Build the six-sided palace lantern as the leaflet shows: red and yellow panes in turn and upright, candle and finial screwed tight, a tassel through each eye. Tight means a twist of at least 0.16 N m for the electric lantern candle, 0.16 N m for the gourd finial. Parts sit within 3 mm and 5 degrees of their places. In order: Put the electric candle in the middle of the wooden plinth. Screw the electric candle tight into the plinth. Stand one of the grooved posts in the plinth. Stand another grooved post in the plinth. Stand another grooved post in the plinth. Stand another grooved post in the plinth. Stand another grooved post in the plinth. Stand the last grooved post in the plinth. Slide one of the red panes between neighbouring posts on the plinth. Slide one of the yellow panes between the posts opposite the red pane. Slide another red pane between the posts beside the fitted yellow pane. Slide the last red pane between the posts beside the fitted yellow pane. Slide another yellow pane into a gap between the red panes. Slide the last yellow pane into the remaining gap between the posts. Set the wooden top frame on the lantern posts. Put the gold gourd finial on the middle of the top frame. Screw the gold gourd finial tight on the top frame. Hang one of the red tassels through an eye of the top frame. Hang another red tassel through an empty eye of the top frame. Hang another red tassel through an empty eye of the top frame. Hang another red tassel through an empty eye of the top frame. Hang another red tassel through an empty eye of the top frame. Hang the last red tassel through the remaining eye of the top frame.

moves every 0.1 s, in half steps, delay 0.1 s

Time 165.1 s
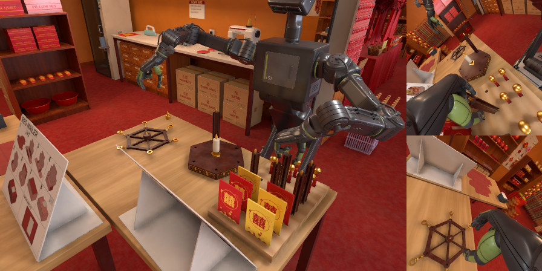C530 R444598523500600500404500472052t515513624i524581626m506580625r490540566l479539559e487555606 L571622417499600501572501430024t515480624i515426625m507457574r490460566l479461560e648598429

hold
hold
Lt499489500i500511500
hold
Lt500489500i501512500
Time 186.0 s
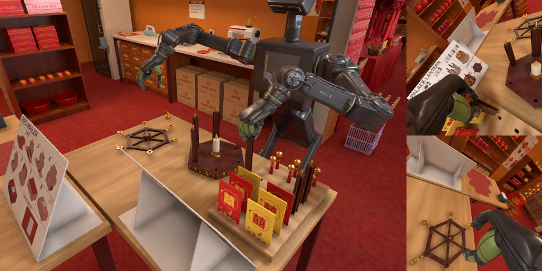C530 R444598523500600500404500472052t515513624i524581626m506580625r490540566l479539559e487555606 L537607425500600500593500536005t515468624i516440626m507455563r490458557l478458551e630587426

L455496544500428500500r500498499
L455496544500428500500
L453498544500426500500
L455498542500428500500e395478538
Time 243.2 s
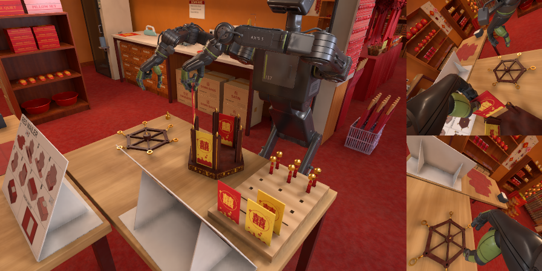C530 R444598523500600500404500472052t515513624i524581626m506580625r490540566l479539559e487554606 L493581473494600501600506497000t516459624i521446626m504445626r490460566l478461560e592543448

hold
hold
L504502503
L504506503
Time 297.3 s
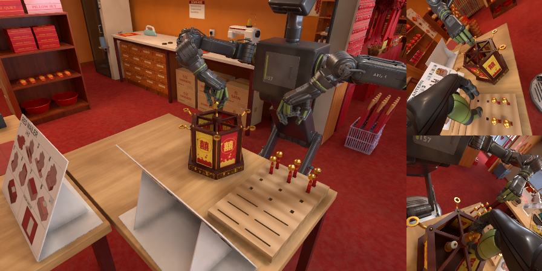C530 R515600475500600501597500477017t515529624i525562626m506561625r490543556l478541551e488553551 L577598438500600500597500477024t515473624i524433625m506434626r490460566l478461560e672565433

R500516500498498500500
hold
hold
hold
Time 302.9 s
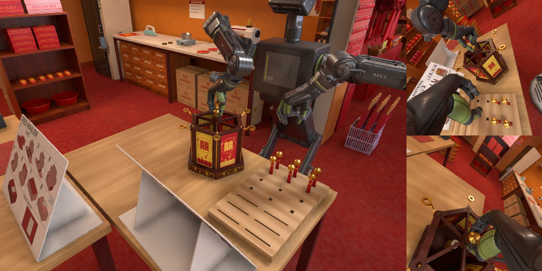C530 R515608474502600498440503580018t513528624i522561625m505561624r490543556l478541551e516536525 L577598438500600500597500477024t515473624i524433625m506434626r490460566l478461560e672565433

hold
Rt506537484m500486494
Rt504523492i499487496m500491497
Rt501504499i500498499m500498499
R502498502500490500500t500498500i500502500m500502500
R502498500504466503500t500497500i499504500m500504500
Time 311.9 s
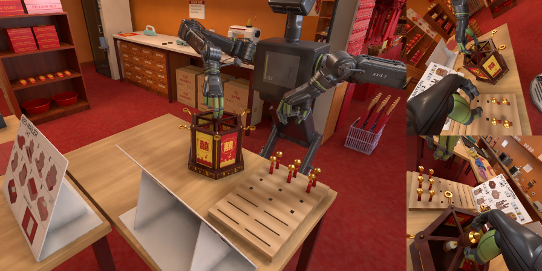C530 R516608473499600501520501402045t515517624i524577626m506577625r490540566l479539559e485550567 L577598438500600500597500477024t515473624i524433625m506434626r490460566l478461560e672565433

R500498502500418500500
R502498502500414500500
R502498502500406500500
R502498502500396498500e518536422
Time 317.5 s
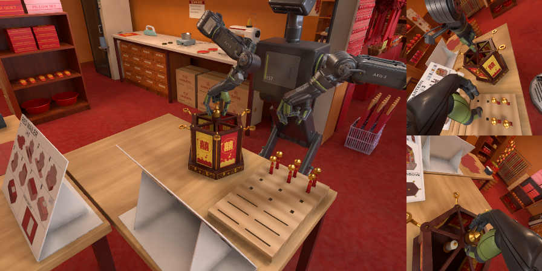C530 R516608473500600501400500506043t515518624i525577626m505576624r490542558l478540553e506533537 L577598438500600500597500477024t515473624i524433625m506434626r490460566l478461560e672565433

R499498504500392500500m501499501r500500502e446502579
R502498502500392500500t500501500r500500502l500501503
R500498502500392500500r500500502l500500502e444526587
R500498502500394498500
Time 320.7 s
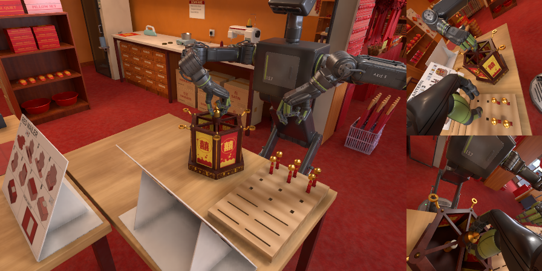C530 R516608473500600501598500518018t514529624i524563626m506562625r490540564l479539558e491565539 L577598438500600500597500477024t515473624i524433625m506434626r490460566l478461560e672565433

R499496504498590500500t505531487i497483494m499486494r500500497l501501498
R499496504498598500500t505535484i498481493m499484492l501501498e465486585
R499496504498600500500t506536483i497480492r500500497l500500498
R501496504498598500500l500500498
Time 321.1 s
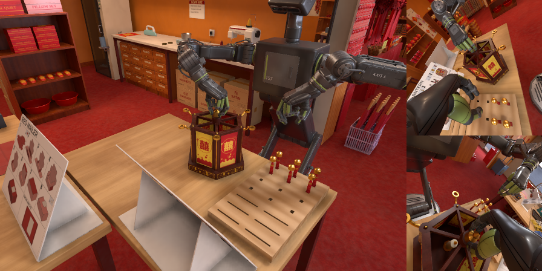C530 R515608473499600501589502455017t514530624i525563625m505562625r490540561l479540555e484562557 L577598438500600500597500477024t515473624i524433625m506434626r490460566l478461560e673565433

R502498502498596500500m500484492r500501497l500500498e491458564
R502498502498588500500e505434546
R502496502498580500500r500501498l500501498
R502496502498576500500
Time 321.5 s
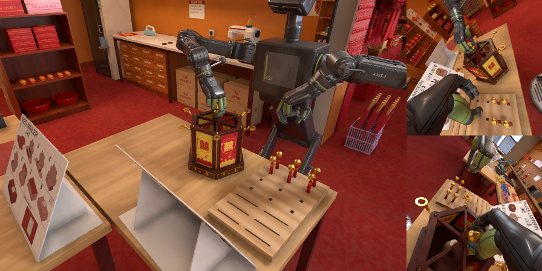C530 R515608473499600501541501409017t515530624i523564625m505562625r490541558l479540553e484551567 L577598438500600500597500477024t515473624i524433625m506434626r490460566l478461560e672565433

R502498502500574500500
R501498504500574500500t505535484i497479492r500501499l500501499
R501498504500580500500e516478471
R502498502500588500500
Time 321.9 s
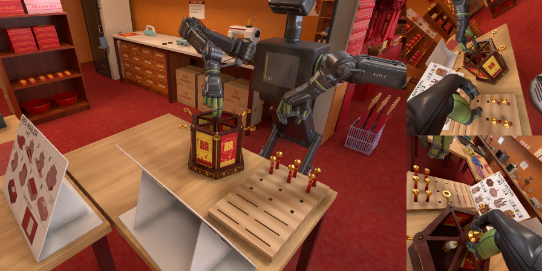C530 R515608473500600501495501400017t515530624i523564625m505562625r490541557l478541551e488542567 L577598438500600500597500477024t515473624i524433625m506434626r490460566l478461560e672565433

R502498502500596500500r499501499
R502498502500600500500
R502498502502600500500
R502498502502600500500
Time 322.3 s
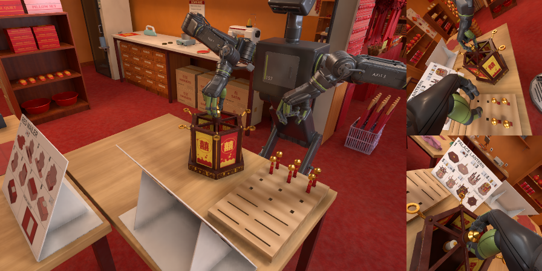C530 R515608474500600500427500432017t515530624i523564625m505561624r490543556l478542551e495536552 L577598438500600500597500477024t515473624i524433625m506434626r490460566l478461560e672565433

R502498502502602500500e556488415
R502498502502602500500
R502498502502600500500e553502427
R503500505500600500500e554504433
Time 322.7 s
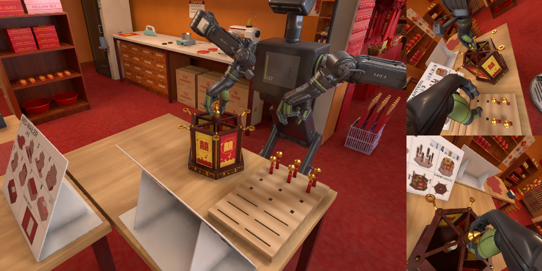C530 R515608473499600501400499498017t515530624i523564625m505561624r490543556l478542551e506535535 L577598438500600500597500477024t515473624i524433625m506434626r490460566l478461560e672565433

R503498505500592500500
R503498505500576498500
R501498504500552498500
Rt504532486i497480492m500486494r500501500
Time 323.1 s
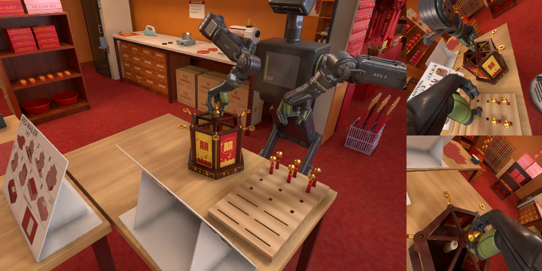C530 R516608473499600501417499556017t515530624i523564625m505561624r490543556l478542551e512538527 L577598438500600500597500477024t515473624i524433625m506434626r490460566l478461560e672565433

Rt502524491i498484495m500490496
R502498502500500500500
R500498502
Ri497484494
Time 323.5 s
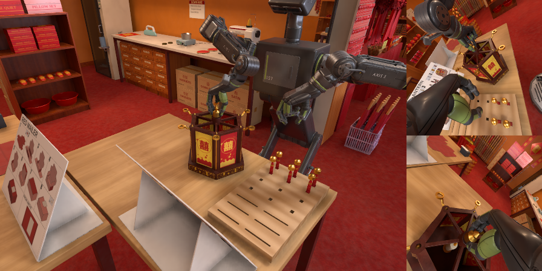C530 R516608473499600501420499561018t515530624i524564626m505562625r490543556l478542551e513538526 L577598438500600500597500477024t515473624i524433625m506434626r490460566l478461560e672565433

hold
Rt502519494i498488496m500492497
Rt501507498i500496499m500497499
R501496504500496498500t500499500i501501500m500501500
R499496504500474498500t500497500i500503500m500503500
R500498502500446500500t500496500i500505500m500505500e489480524
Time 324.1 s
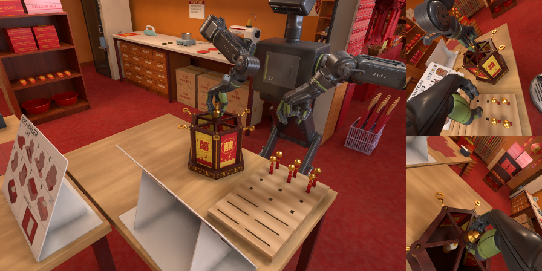C530 R516608473500600502419499558021t514528624i524565626m505563625r490543556l478542551e512538527 L577598438500600500597500477024t515473624i524433625m506434626r490460566l478461560e672565433

R499500504498420500500t500488500i500514500m500515500r500498503l501498502
R499498504500402500500i500510500m501514500r500499503l501497504
R499498504500394500500t501493500m501508500r500498506l500499504e454486566
R499498504500396500500r500499504l500499503
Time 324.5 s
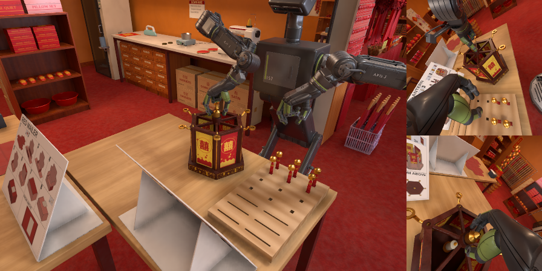C530 R515608473500600502400500499045t514517624i524577626m505577625r490542559l479540554e505534539 L577598438500600500597500477024t515473624i524433625m506434626r490460566l478461560e672565433

R500498502500396500500
R500498502500394498500t500501500r500500502l500500502e444518585
R500498502500394498500r500500502l501500502
R499498504500396500500r500500502e451534580
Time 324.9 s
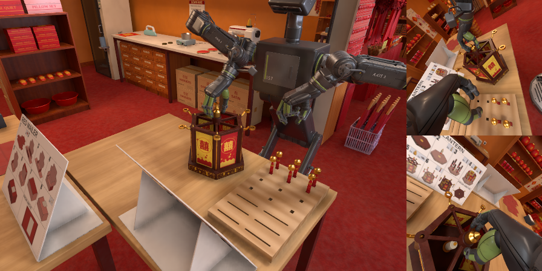C530 R515608473499600502429501429045t515517624i524577626m506577625r490541563l478539557e493537556 L577598438500600500597500477024t515473624i524433625m506434626r490460566l478461560e672565433

R497498504498406500500r500500502l501500502
R498498502498414498500r500500502
R500500500500420498500l500500502
R498498500500424498500
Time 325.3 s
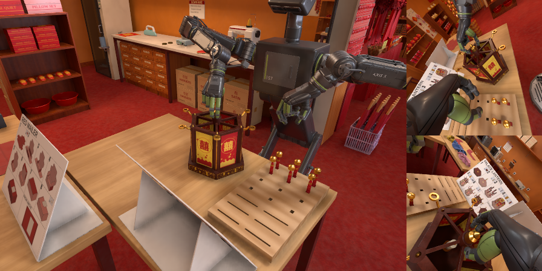C530 R515608473499600501490501401045t515517624i524577626m506577625r490541565l479539559e486545567 L577598438500600500597500477024t515473624i524433625m506434626r490460566l478461560e672565433

R500498500500424498500e476566506
R500498502500422500500
R497500504500418500500
R500498502500412500500
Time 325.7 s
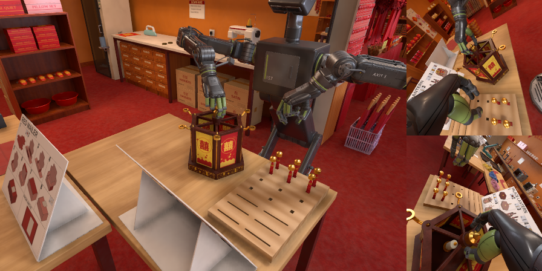C530 R515608473499600501545502411045t515517624i524577626m506577625r490541566l479539560e483558565 L577598438500600500597500477024t515473624i524433625m506434626r490460566l478461560e672565433

R502498502500406500500
R502498502500398500500
R502498500500394498500
R504498501500396500500e539510406
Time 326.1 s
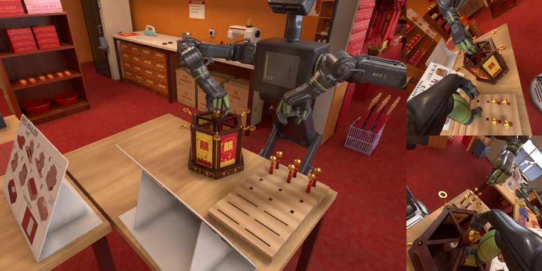C530 R515608473500600501592501461045t515517624i524577626m506577625r490541566l479539560e486567550 L577598438500600500597500477024t515473624i524433625m506434626r490460566l478461560e672565433

R504498503500412500500
R502498502500434502500
R499500504502462502500
R499498504
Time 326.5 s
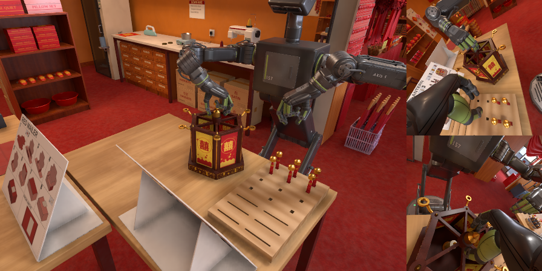C530 R516608473500600500598499518045t515517624i524577626m506577625r490541566l479539560e492567537 L577598438500600500597500477024t515473624i524433625m506434626r490460566l478461560e673565433

hold
hold
Rt500507500i500492500m500493500
R500498502500498500500t500512500i500488500m500489500
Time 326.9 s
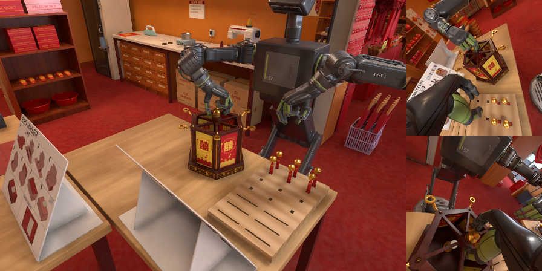C530 R516608473500600501598500520044t515517624i524577626m506577625r490541566l479539560e492567537 L577598438500600500597500477024t515473624i524433625m506434626r490460566l478461560e672565433

Rt500511500i500487500m500489500
Rt500511500i500489500m500488500
Rt499500500m500496500
R499498504498504500500t500497499i499499499
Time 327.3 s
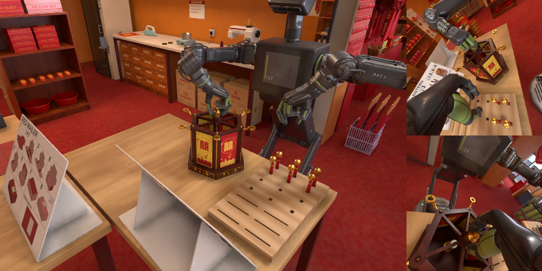C530 R516608473500600501598500521021t515527625i525564626m506563626r490541566l479539560e493567537 L577598438500600500597500477024t515473624i524433625m506434626r490460566l478461560e673565433

R499498504498524500500t502515495i498491497m500495497r500500499l500500499
R499498504500548500500t504531489i497486495m500488495r500500497l501500497e476498538
R499498504500570500500t505535486i497483493m500486493
R499496504498586502500t505535486i497481493m499485493r500500497l501501497e464490577
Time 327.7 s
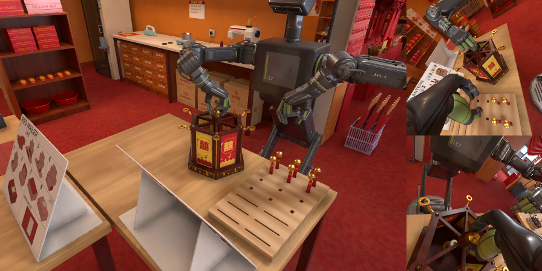C530 R515608473500600501600500497018t514529624i524563626m506562625r490541564l479539558e488567545 L577598438500600500597500477024t515473624i524433625m506434626r490460566l478461560e672564433

R499496504498592500500t505537483i497479492m499484492r500500497l501500497
R499498504498594500500t506537483l500500498e477476577
R499498504498596500500r500500497l500500498
R499498504498596500500m499483492l500500498
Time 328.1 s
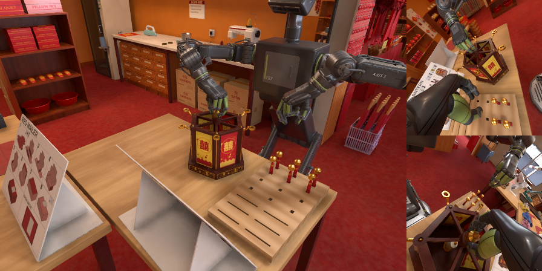C530 R515608473499600501582501442017t513530624i526562625m507562624r490541561l479539555e484564558 L577598438500600500597500477024t515473624i524433625m506434626r490460566l478461560e673565433

R502498502498588500500e504440540
R502498502500582500500t508537483r500501497l500501498
R501498504500578500500
R501498504500576502500
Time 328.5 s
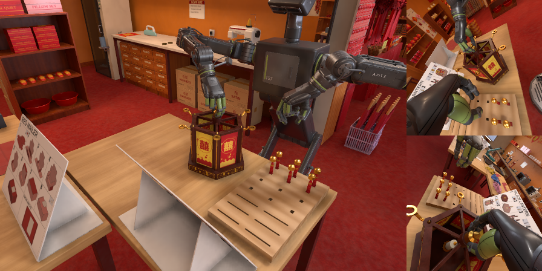C530 R515608473500600501522501403017t513530624i527562625m508562625r490541558l479540552e485550568 L577598438500600500597500477024t515473624i524433625m506434626r490460566l478461560e672565433

R501498504500578502500t508535484i494481492m498484492r500501499l500501499
R502498502500584500500
R502498502500586500500
R500498502500576502500
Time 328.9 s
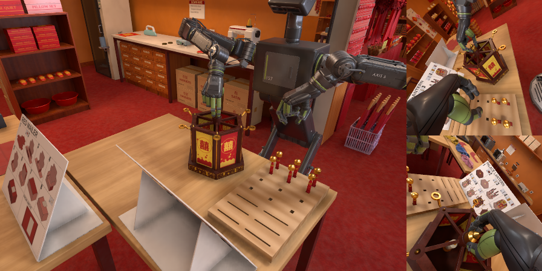C530 R515608473500600501465501406018t514530624i525562626m507562625r490542556l478541551e489541562 L577598438500600500597500477024t515473624i524433625m506434626r490460566l478461560e672565433

R500498502500562502500t508537483i496479492m498484492r499501499
R502498502500536500500
R502498502500514500500
hold
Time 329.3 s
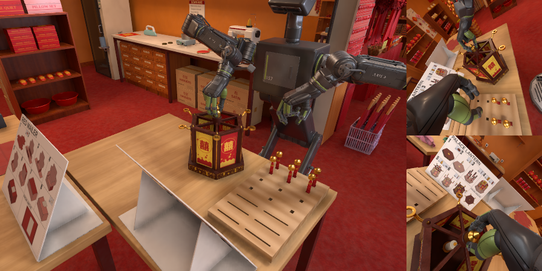C530 R516608473500600500433500425017t516530624i526563626m505561624r490543556l478541551e492539556 L577598438500600500597500477024t515473624i524433625m506434626r490460566l478461560e672565433

hold
R499498504502514500500
R502498502500526500500t506536483i494478491m500486493
R502498502500532500500
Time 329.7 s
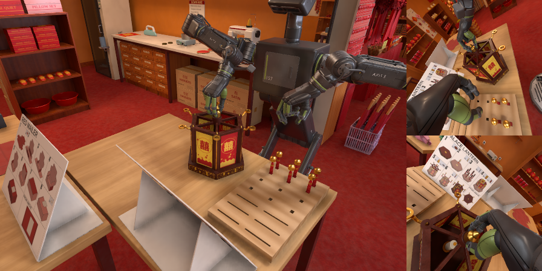C530 R515608474499600501428500430017t516530624i526563626m505560624r489543556l478541551e493538553 L577598438500600500597500477024t515473624i524433625m506434626r490460566l478461560e672565433

R502498502500534500500
R500498502500536500500
R500498502500536500500t503536483m501488494
R499498504500536500500
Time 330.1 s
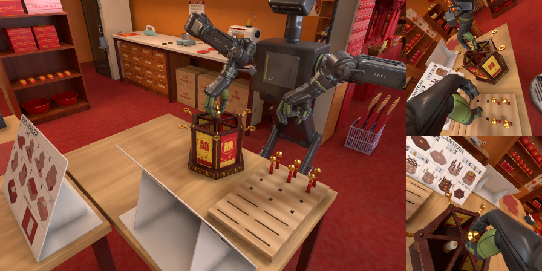C530 R515608473500600500413500451017t519530624i522564626m504559624r489543556l478541551e497537547 L577598438500600500597500477024t515473624i524433625m506434626r490460566l478461560e672565433

R501498504500536500500t501536483
R502498502500536500500e522492470
R502498502502534500500
R500498502502534500500
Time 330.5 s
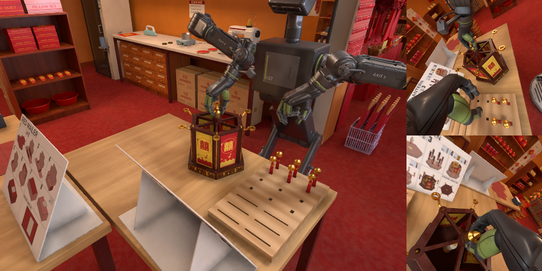C530 R516608473499600501403499475017t518530624i522564626m504560624r489543556l478541551e501536541 L577598438500600500597500477024t515473624i524433625m506434626r490460566l478461560e672565433

R499498504500534500500t500536483
R499498504498536500500
R500498502500536500500
R500498502500534498500
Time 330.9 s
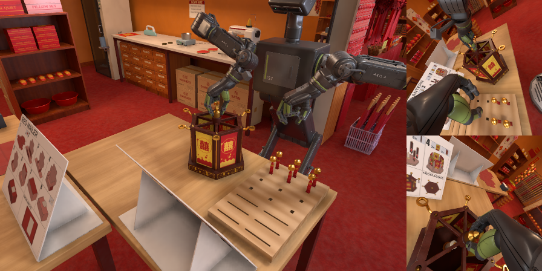C530 R516608473499600501400499501017t515530624i522564626m504561624r489543556l478541551e504537535 L577598438500600500597500477024t515473624i524433625m506434626r490460566l478461560e672565433

R501498504500534498500
R501498504500536500500e519502477
R502498502500536500500
R499498504500536500500t506535484m501484493
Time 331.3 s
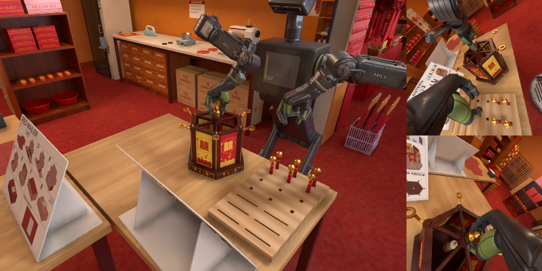C530 R516608473499600501404499527017t511530623i522563626m505562625r489543556l478541551e508538531 L577598438500600500597500477024t515473624i524433625m506434626r490460566l478461560e672565433

R499498504500534500500
R499498504498534500500
R500498502498534498500t511535484i498479491m499483492
R502498502500526498500e513504486
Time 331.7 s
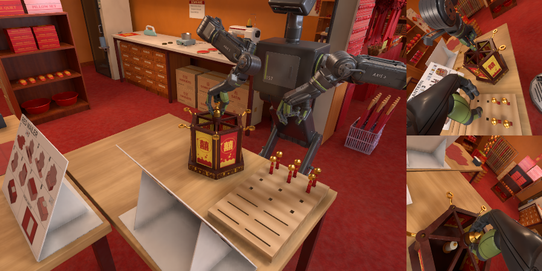C530 R515608473499600501414499550017t507530623i522561625m507563625r489543556l478541551e510540527 L577598438500600500597500477024t515473624i524433625m506434626r490460566l478461560e672565433

R502498502500518500500t514535484i498481492
R501498504498514500500e511494494
R499498504498512500500t515536484
R500498502500512500500
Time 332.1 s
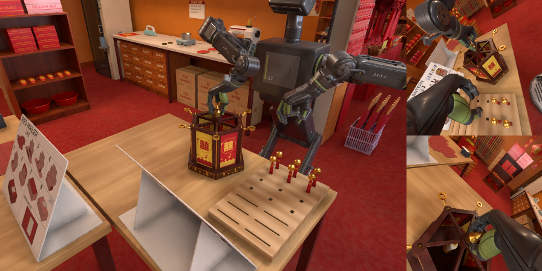C530 R516608474499600501421499561016t507531623i525561625m505563624r489543556l478541551e512539526 L577598438500600500597500477024t515473624i524433625m506434626r490460566l478461560e672565433

R500498502500514500500t516535484m500483492e510500492
R499498504500512498500
R499498504500512498500t517535484
R499498504500514500500
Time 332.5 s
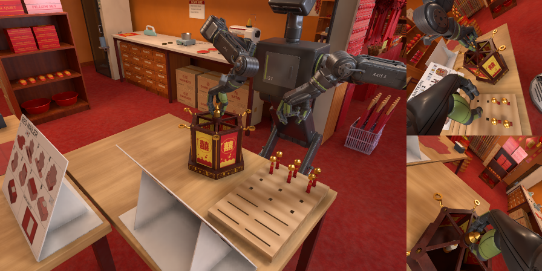C530 R516608473500600502425499567016t507531623i525561625m506563625r489543556l478541551e513539525 L577598438500600500597500477024t515473624i524433625m506434626r490460566l478461560e672565433

R499498504498514500500t518535484
R500498502498512500500
R502498502500512500500t520535484
R502498502500514500500
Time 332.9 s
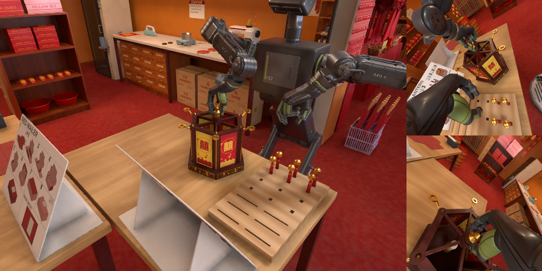C530 R516608473500600501432499573016t508530623i525561625m506563625r489543556l478541551e514540524 L577598438500600500597500477024t515473624i524433625m506434626r490460566l478461560e672565433

R499498504500496500500
hold
hold
Rt518536483i495480491
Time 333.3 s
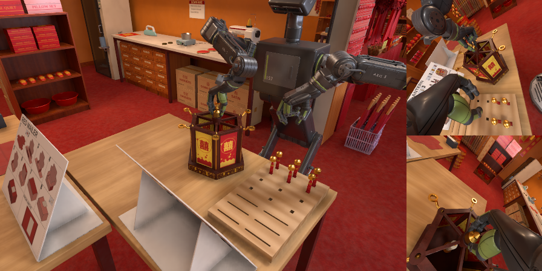C530 R516608473499600502431499572017t511530624i525562625m506563625r489543556l478541551e513540524 L577598438500600500597500477024t515473624i524433625m506434626r490460566l478461560e672565433

hold
Rt512523493i497487496m499490496
R500500502t498504499i500498500m500498500
Rt496499499i501502500m500502500
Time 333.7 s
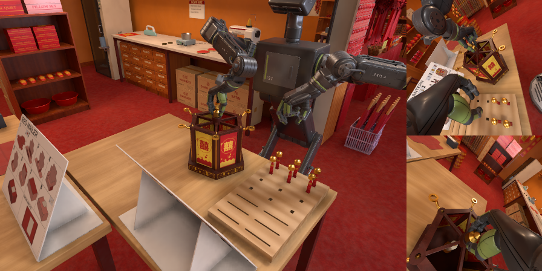C530 R516608473499600502431498572018t515529624i525562625m505562625r489543556l478541551e513540524 L577598438500600500597500477024t515473624i524433625m506434626r490460566l478461560e672565433

R502498502498502500500t497497499i500504500m501504500e507494497
R501486504t499493500i500509500m501508500r500499501l500499501e514480501
R499458504t501483500i500519499m501520500r500499502l501498503e519468506
R499434504t502486500i499516499m500515500r500498506l501498505e518466510
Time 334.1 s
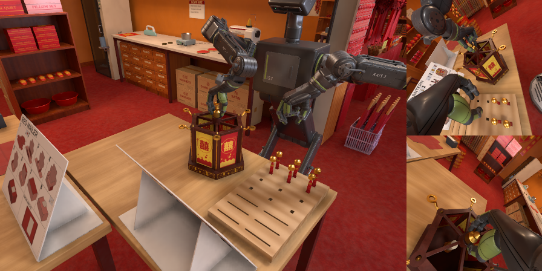C530 R516606473499600501432499573030t512523624i525569626m506569625r490542556l478541552e516536525 L577598438500600500597500477024t515473624i524433625m506434626r490460566l478461560e672565433

R501424504t503492500i498509500m500508500r500499504
R501438504t502499500i499501500
R499466504m500499500r500500502l500500502
Ri500499500m500499500
